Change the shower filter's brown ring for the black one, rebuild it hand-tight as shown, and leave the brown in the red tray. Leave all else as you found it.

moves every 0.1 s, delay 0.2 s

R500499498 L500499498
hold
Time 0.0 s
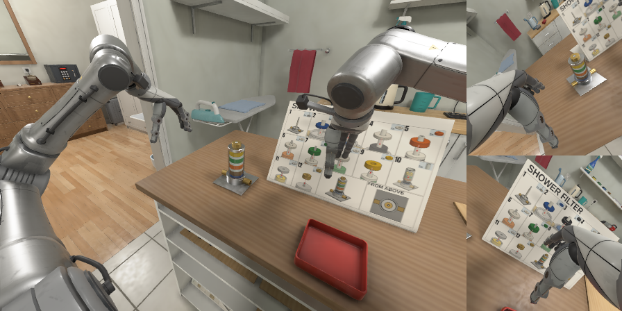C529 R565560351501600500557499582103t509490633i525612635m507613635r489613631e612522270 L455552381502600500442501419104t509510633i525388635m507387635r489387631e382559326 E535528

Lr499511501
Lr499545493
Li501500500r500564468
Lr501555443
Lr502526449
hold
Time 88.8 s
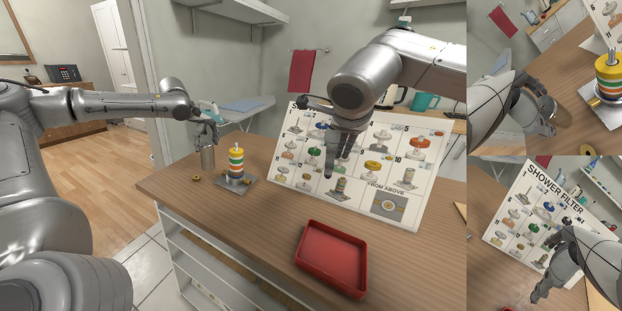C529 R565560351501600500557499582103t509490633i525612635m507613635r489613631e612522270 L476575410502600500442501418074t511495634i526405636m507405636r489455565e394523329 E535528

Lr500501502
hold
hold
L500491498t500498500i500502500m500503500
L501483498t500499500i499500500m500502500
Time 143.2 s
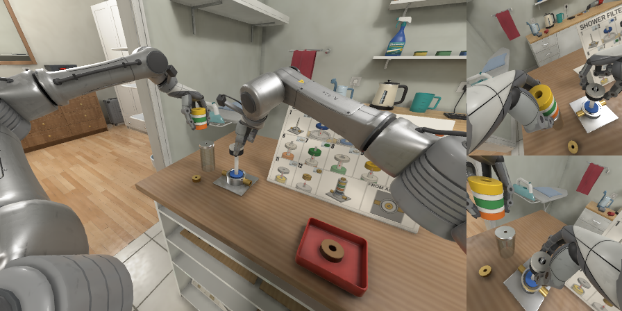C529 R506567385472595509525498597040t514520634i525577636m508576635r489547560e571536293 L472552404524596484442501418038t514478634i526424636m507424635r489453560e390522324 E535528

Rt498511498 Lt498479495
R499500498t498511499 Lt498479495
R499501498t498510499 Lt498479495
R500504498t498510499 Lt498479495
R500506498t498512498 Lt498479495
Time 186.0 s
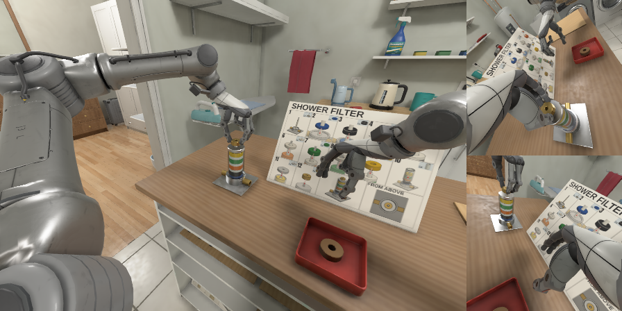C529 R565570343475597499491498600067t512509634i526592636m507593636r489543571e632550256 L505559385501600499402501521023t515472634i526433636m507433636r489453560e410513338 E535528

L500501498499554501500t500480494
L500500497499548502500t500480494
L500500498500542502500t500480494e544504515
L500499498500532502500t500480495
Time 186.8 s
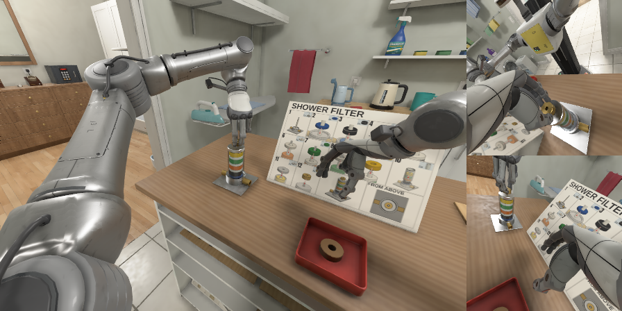C529 R565570343475597499491498600067t512509634i526592636m507593636r489543571e632550256 L504559384500600498482502598023t515472634i526433636m507433636r489453560e439515352 E535528

Lt500480494
Lt500485496i499508497m499508496
Lt500495499i500503499m500503499
Lt500501500i500499500m500499500
hold
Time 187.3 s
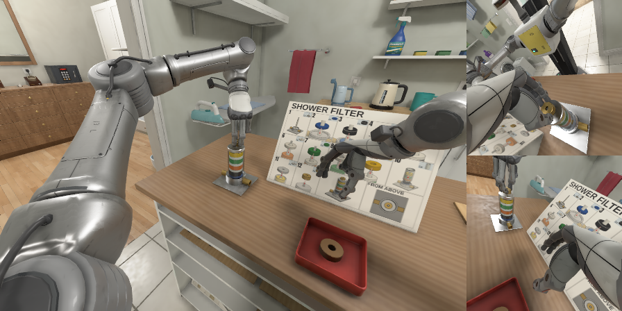C529 R565570343475597499491498600067t512509634i526592636m507593636r489543571e632550256 L504559384499600498484501599023t515472634i526433636m507433636r489453560e441515353 E535528

Lt500501500i499499500m500499500
hold
Lt500503500i499498500m500497500
Lt499506500i500492499m500492499r500502503
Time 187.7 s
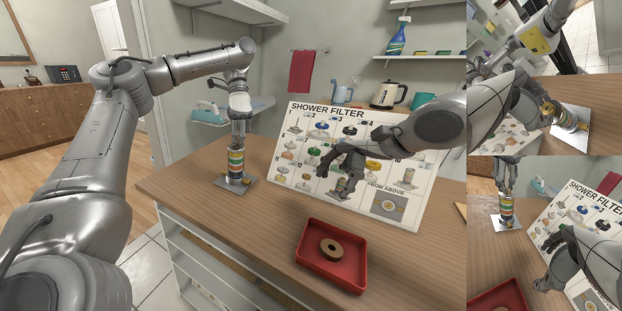C529 R565570343475597499491498600067t512509634i526592636m507593636r489543571e632550256 L504559385499600498483501599027t515474634i526431636m507431636r489453560e441515353 E535528

L500499498i500489499m500491499r500503507
Lt500502500i500493499m500494499r500503507
Lt500499500i500498500m500498500r500501507
Lt500498500
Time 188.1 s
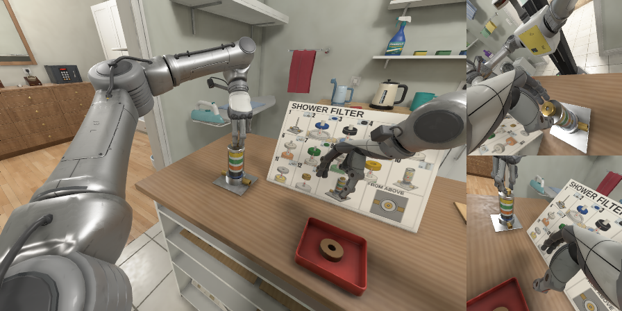C529 R565570343475597499491498600067t512509634i526592636m507593636r489543571e632550256 L504559384499600499483501599039t514479634i526424635m507424635r489455563e441515353 E535528

L500499498500498500500t500498500r500500503
L500499499500489500500t500498500i500501500
L500499499500476500500e484498495
L499499499500461500500
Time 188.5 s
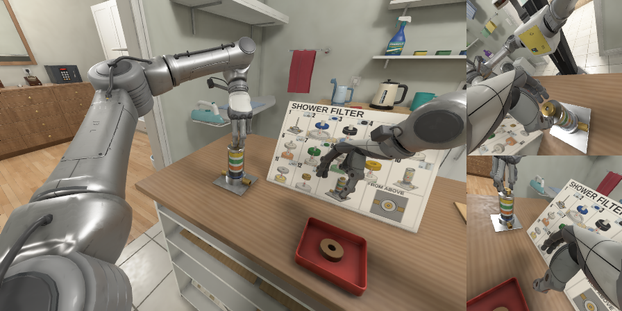C529 R565570343475597499491498600067t512509634i526592636m507593636r489543571e632550256 L504559384499600498483501598040t514478634i526422635m507422635r489456570e441515353 E535528

L499498498501449499500e457495483
L499498498501443499500
L499498498501442499500
L500498498500442499500e454498474
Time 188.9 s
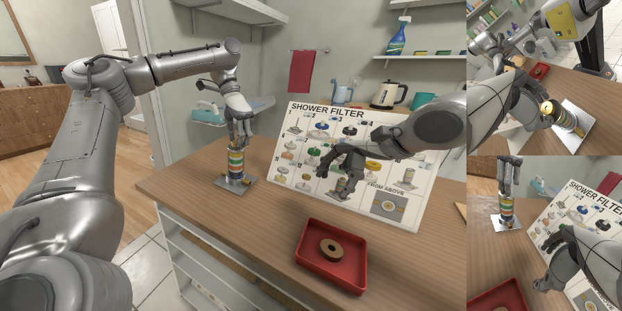C529 R565570343475597499491498600067t512509634i526592636m507593636r489543571e632550256 L504560385498600498438500578038t514476634i526422635m507422635r489456571e429514348 E535528

L500499498501442498500
L500499498501444498500
L500498497501446498500
L501498497501446499500e486499488
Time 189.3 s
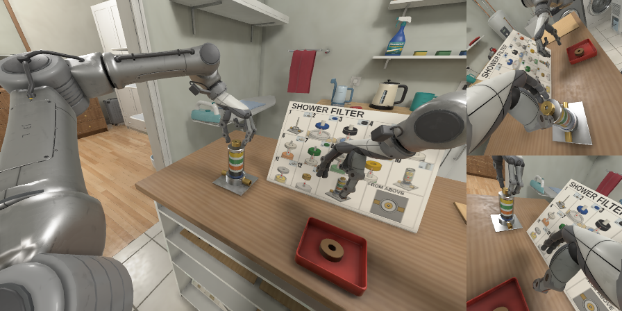C529 R566570343475597499491498600067t512509634i526592636m507593636r489543571e633550256 L504560386499600498400499508038t514476634i526422635m507422635r489456571e410513338 E535528

L502499497502446499500
L502499498502445500500
L501499499501443500500
L501499499501442500500e533479512
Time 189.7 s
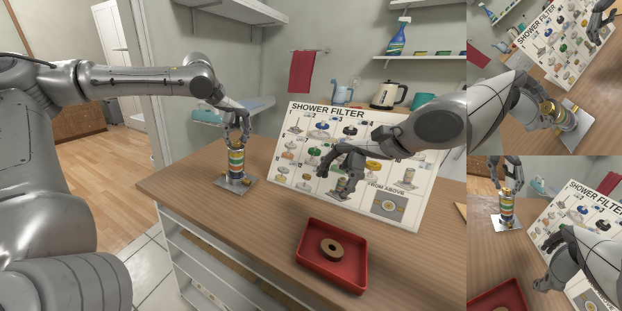C529 R566570343475597499491498600067t512509634i526592636m507593636r489543571e633550256 L504560386501600498423500436038t514476634i526422635m507422635r489456571e403513333 E535528

L501499499502442500500
L501498499502442501500
L501499499501441502500e559471512
L501499499500441502500
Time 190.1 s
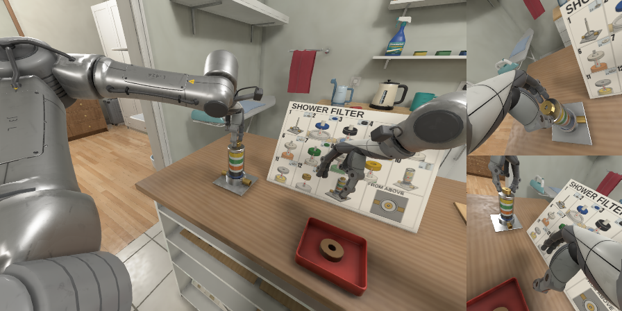C529 R566570343475597499491498600067t512509634i526592636m507593636r489543571e633550256 L504560386503600500492500400038t514476634i526422635m507422635r489456571e413506337 E535528

L500498499500442502500
L500499498500450502500e553485506
L500499498500462502500e543486501
L500498498500477502500
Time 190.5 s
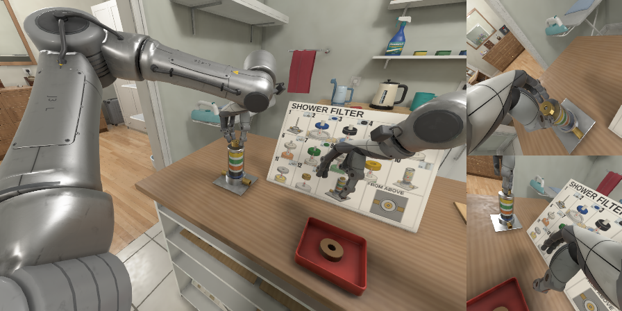C529 R565570343475597499491498600067t512509634i526592636m507593636r489543571e632550256 L503560386502600501568500427038t514476634i526422635m507422635r489456571e435497341 E535528

L500498498500490501500
hold
hold
hold
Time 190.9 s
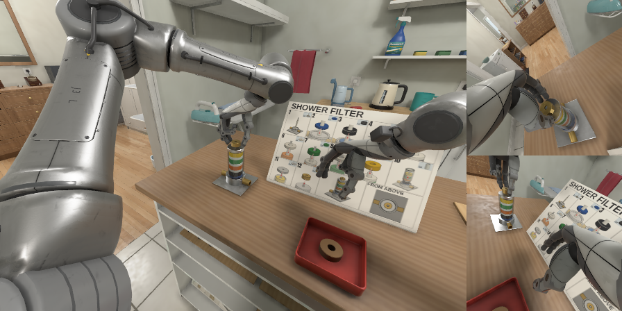C529 R565570343475597499491498600067t512509634i526592636m507593636r489543571e632550256 L503560386500600502590501457038t514476634i526422635m507422635r489456571e446493341 E535528

Lm500501500
Lt501497500i500504500m500504500
Lt501496500m500505500
Lt501496500i500505500m500505500
Lt501496500i500505500m500505500
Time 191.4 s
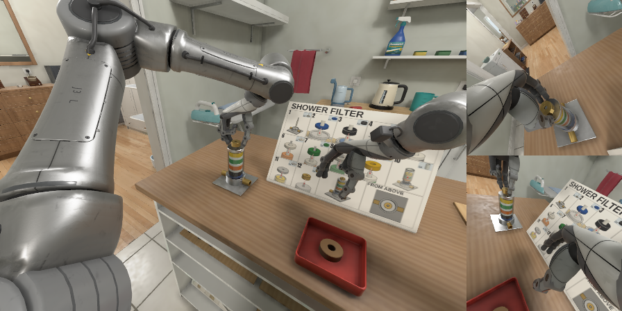C529 R565570343475597499491498600067t512509634i526592636m507593636r489543571e632550256 L503560386500600501590501457034t514475634i526424635m507424635r489456571e446493341 E535528

Lt501497500i500505500m500505500
Lt501496500i500505500m500501500
Lt500498500i500501500m500502499
Lt501487497i499505498m500507497r500500499
Lt502480494i498509497m499511496r500500497
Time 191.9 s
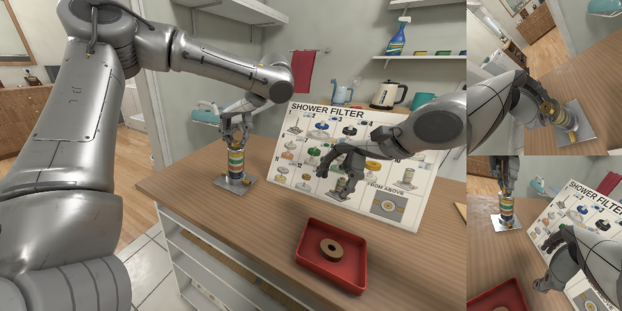C529 R565570343475597499491498600067t512509634i526592636m507593636r489543571e632550256 L503560386500600501590501457027t515472634i526429636m507428636r489456571e446493341 E535528

Lt502480494
L500498499500508500500t502480494i499510497m500511496r500500497
L499498499500519500500t501481494r500500497
L499498499501535500500t501481494r500500497e472505497
L500498499501548500500t501480494r500500497
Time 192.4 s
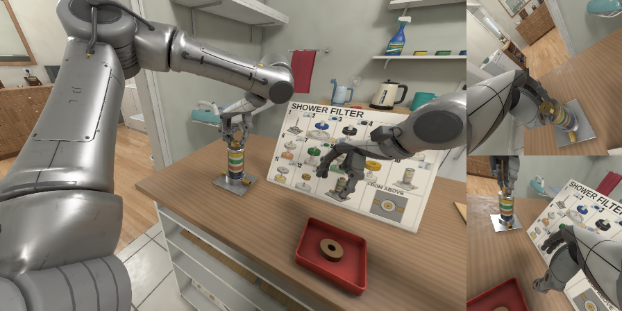C529 R565570343475597499491498600067t512509634i526592636m507593636r489543571e632550256 L503560386500600501590501456024t515470634i525430635m506429635r489456568e445493341 E535528

L500498499500555500500t502476492i498510497m499512495r500499497
L500499499500558499500t502474491i498512497m499513495r500499497
L500499499500558499500t503472490i497512496r500499497e445527491
L500499499500558499500t503472490m500513495r500499498
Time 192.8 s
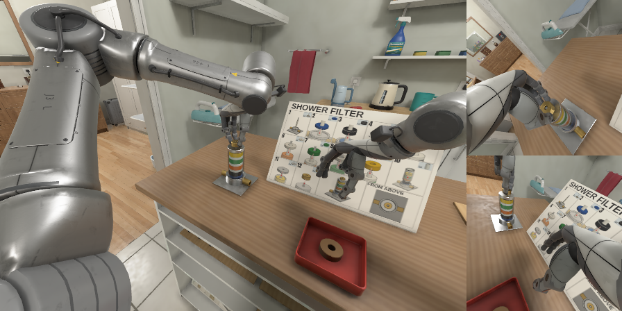C529 R565570343475597499491498600067t512509634i526592636m507593636r489543571e632550256 L503560386500600501546501411023t515470634i526431635m507430635r489456564e429498339 E535528

L500499499500558499500t503472490
L499499499500558498500t502472490r500498499
L499499499500557498500t502472490e477515491
L500499499500555499500t502472490i498513496
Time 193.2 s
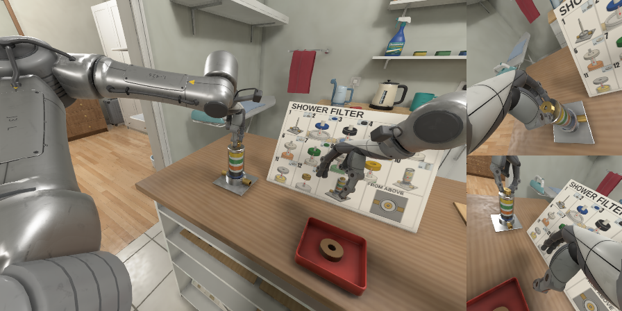C529 R566570343475597499491498600067t512509634i526592636m507593636r489543571e633550256 L504560386500600500467500406023t515470634i525431635m507430635r489455561e409509335 E535528

L500499500500553499500t502473490
L499500500499552499500t502472490
L500499500499553499500t502473491
L500499500499556500500t502473491
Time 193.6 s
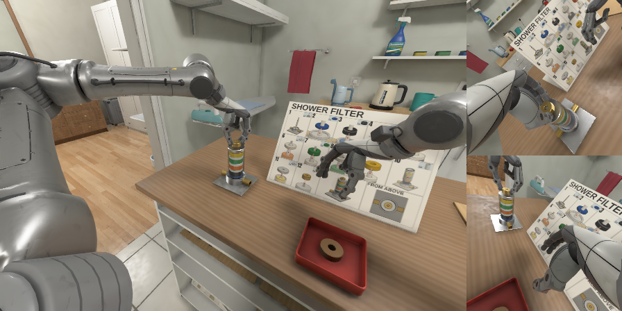C529 R566570343475597499491498600067t512509634i526592636m507593636r489543571e633550256 L504560386500600500410500457023t515470634i525431635m507430635r489453560e404513333 E535528

L500499500499558500500t502473491
L501500499499558500500t502474490m499514494
L501500499499558500500t502474490
L501500499499559501500t502474490e559505527
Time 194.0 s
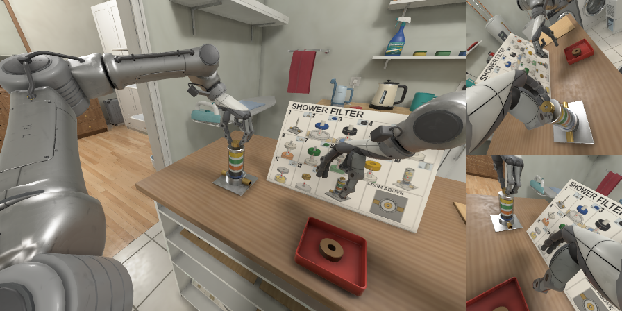C529 R566570343475597499491498600067t512509634i526592636m507593636r489543571e632550256 L504560386500600500405500532023t515469634i526430635m507430636r489453560e414513341 E535528

L501500499499555501500t501474491
L501500499499544501500t501474491i498515495
L500500499499530501500t501474491
L500500499500515501500t501474491e520500505
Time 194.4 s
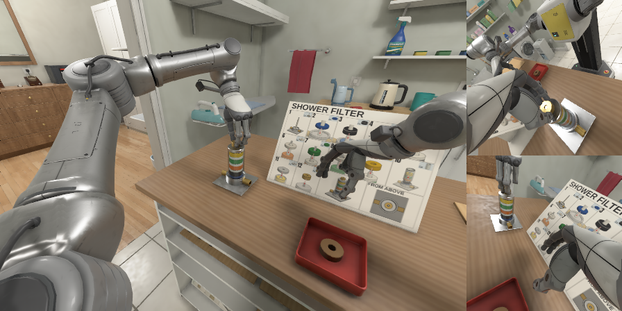C529 R565570343475597499491498600067t512509634i526592636m507593636r489543571e632550256 L504560385500600499458501591022t515469634i525430635m506430635r489453560e434515351 E535528

Lt501474491
Lt501474491
Lt501476492i498513496m500513495
L500499499500500501500t500486496i499508498m500508497
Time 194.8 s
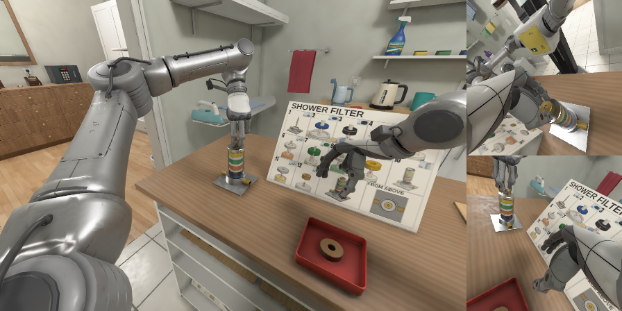C529 R565570343475597499491498600067t512509634i526592636m507593636r489543571e632550256 L503560385500600499484501599022t515469634i526430635m506430635r489453560e440515353 E535528

Lt500498500i500501500m500501500
Lt500501500i500499500m500499500
hold
L500500498t500500499i499500500
Lt500501500i500499500m500500499
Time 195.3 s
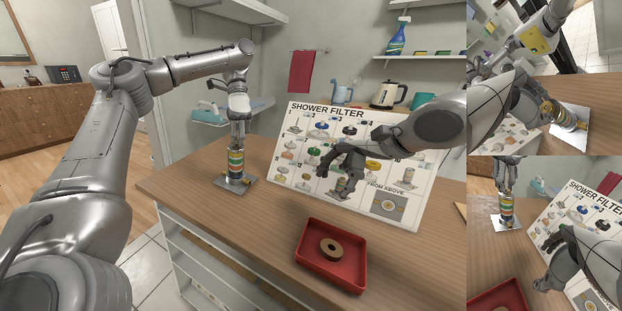C529 R565570343475597499491498600067t512509634i526592636m507593636r489543571e632550256 L503560385499600498484501599025t515470634i526429636m506429636r489453560e441515353 E535528

Lt499504500i500496500m500496500
Lt499506500i500493499m500493499r500502504
Lt499505500i500495500m500493500r500501505
Lt500502500m501497500r500501506
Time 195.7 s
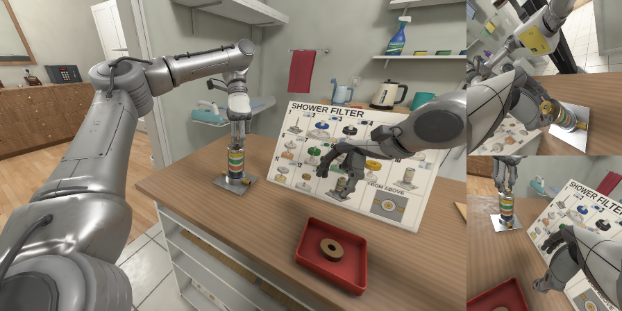C529 R565570343475597499491498600067t512509634i526592636m507593636r489543571e632550256 L503560385499600498484501599029t515472634i526427636m506427635r489453560e441515353 E535528

Lm501500500r500501506
hold
L501499499500496500500m500501500r500502504
L501499498500485500500
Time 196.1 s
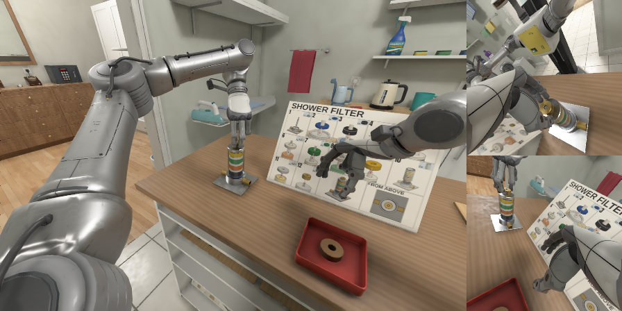C529 R565570343475597499491498600067t512509634i526592636m507593636r489543571e632550256 L503560385499600498484501599039t514476634i526422636m507421635r489455567e441515353 E535528

L500499498500471500500
L499498498501457500500r500500501e464496488
L499498498501447500500
L499498498500442499500e451495477
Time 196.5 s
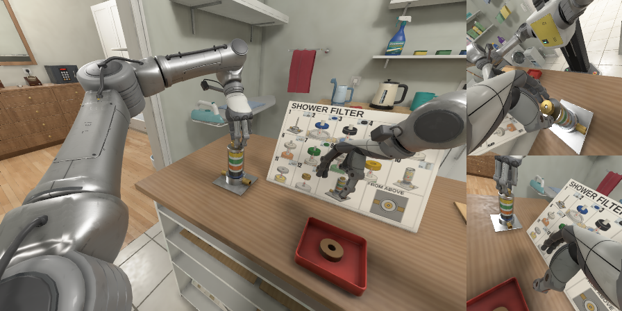C529 R565570343475597499491498600067t512509634i526592636m507593636r489543571e632550256 L504560385499600498457501590038t514476634i526422636m507422635r489457571e436515352 E535528

L499498498500442498500
L500498499501442498500
L500498498501442499500
L500498498501444499500e470500479
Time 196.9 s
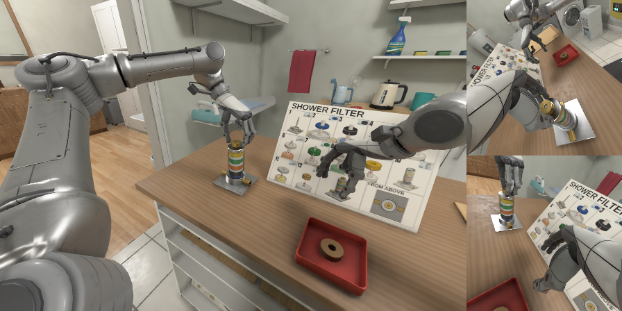C529 R565570343475597499491498600067t512509634i526592636m507593636r489543571e633550256 L504560386499600498405500532038t514476634i526422636m507422635r489456571e417513343 E535528

L501498497501446498500
L502498497502448498500
L502498497502448499500
L501498498501445500500e511491503
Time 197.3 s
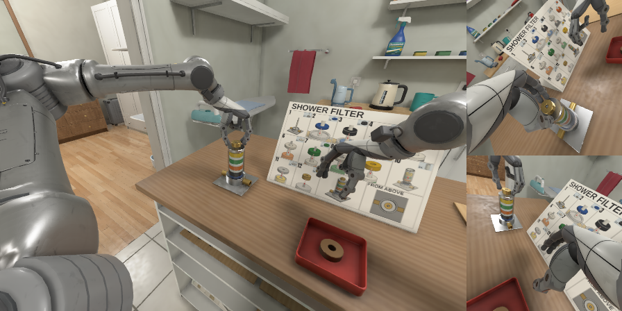C529 R566570343475597499491498600067t512509634i526592636m507593636r489543571e633550256 L504561386500600498407500464038t514476634i526422636m507422635r489456571e404514334 E535528

L501498498501443500500
L501498498501442500500
L501498498501442501500e545474515
L501498499501441501500
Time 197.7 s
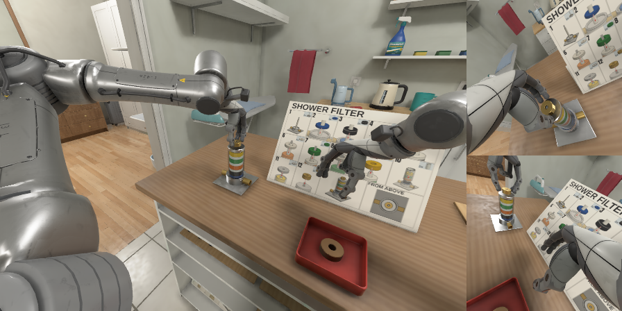C529 R566570343475597499491498600067t512509634i526592636m507593636r489543571e633550256 L504560386502600499467500406038t514476634i526422636m507422635r489456571e407511335 E535528

L501498499501441502500e560471512
L501499498501442502500
L501498498501443502500e560479507
L501498498500452502500e552483503
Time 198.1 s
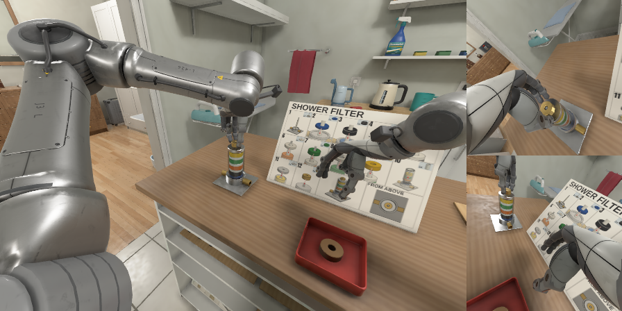C529 R565570343475597499491498600067t512509634i526592636m507593636r489543571e632550256 L503560386502600501546500411038t514476634i526422636m507422635r489456571e425501340 E535528

L501498498500464502500e543483497
L500498498500480501500
L499498498500492501500
hold
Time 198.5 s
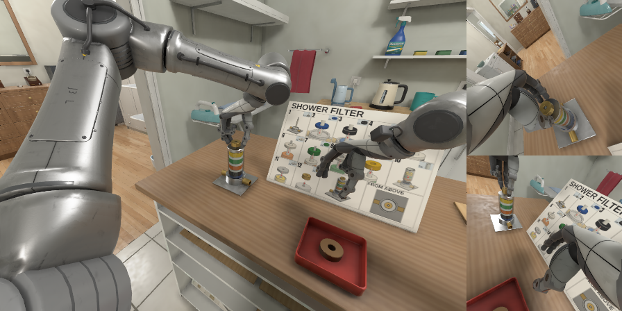C529 R565570343475597499491498600067t512509634i526592636m507593636r489543571e632550256 L503560386500600502589501454038t514476634i526422636m507422635r489456571e444493340 E535528

L500499499
Li500502500m500501500
Lt501496500i500506500m500504500
Lm500505500
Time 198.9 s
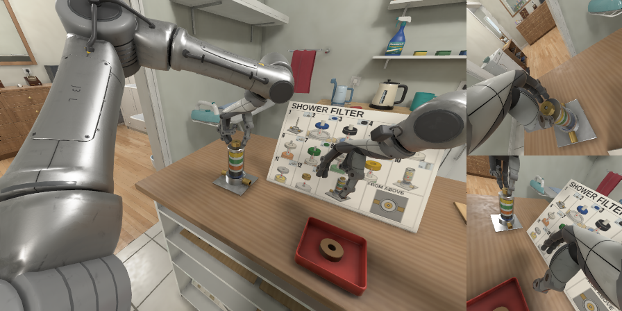C529 R565570343475597499491498600067t512509634i526592636m507593636r489543571e632550256 L503560386500600501590501457038t514476634i526422636m507422635r489456571e446492340 E535528

Li500506500m500505500
Lt500497501i500506500m500505501
Li499506500m500505500
Lt500500501i499501500m500499500
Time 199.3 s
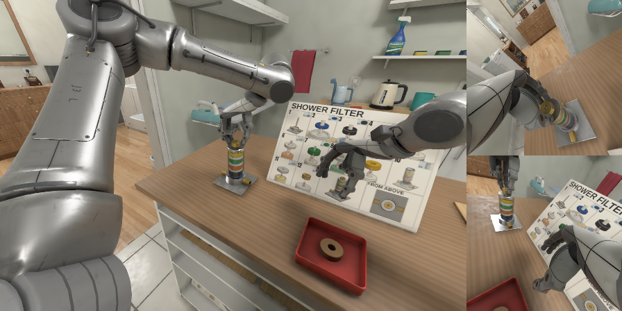C529 R565570343475597499491498600067t512509634i526592636m507593636r489543571e632550256 L503560386499600501590501457028t515473634i526429636m507427635r489456571e446492340 E535528

Lt501491498i499506498m500504498r500500499
Lt502480494i498510496m499509496r500500497
Lt503472490i498515495m499514495
L500499498501501500500t502473490r500500497
L499498498501510500500t502473490i498517495m500515494r500500497
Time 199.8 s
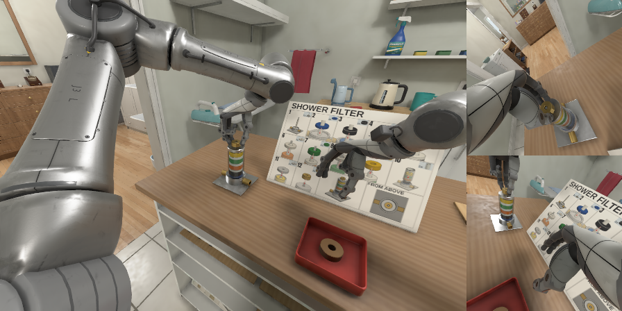C529 R565570343475597499491498600067t512509634i526592636m507593636r489543571e632550256 L503560386500600501590501457025t515471634i526430636m507429635r489456570e446492340 E535528

L499498499500522500500t502473491r500500497e484502499
L499499499500538500500t502473491r500500497
L500499499500550500500t502472490i497515495m499514495r500499497
L500499498500556499500t502472490m499513495r500499497e447521496
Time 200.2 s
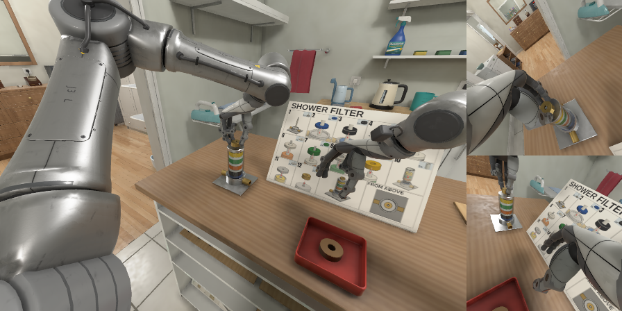C529 R565570343475597499491498600067t512509634i526592636m507593636r489543571e632550256 L503560386499600502583501444023t515470634i527432636m507430635r489456566e443493339 E535528

L500499498500558499500t502472490r500499497
L500499498500558499500t502472490r500499497
L499499499500558499500t502472490e451529490
L499499499500558499500t502472490r500499499
